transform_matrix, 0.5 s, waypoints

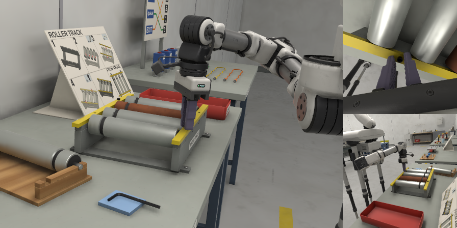R 545 -30 99, 1 0 -100, 58 -82 1, 16. Base. Camera 353 880 377, 24 -93 -27, -96 -27 9
matrix: 0.815 0.579 0.007 0.545 0.579 -0.815 -0.002 -0.030 0.004 0.006 -1.000 0.099; gripper: 0.016
base: 0.000 0.000 0.000

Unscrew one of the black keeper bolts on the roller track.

matrix: 1.000 0.018 0.003 0.546 0.018 -1.000 -0.007 -0.029 0.003 0.007 -1.000 0.100
